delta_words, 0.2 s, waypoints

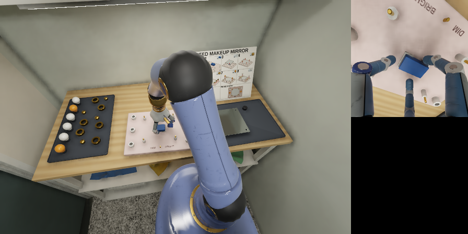R -75 654 430, -1 100 0, -100 -1 -10, 62, tips 0 -40 146, 34 20 146, -34 20 146. Base. Camera 706, 0 80 60, 100 0 0

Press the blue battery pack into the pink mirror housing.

R left 16 up 13 near 1 tipaway 0 open 1t500500500i501501500m499501500 B500500500
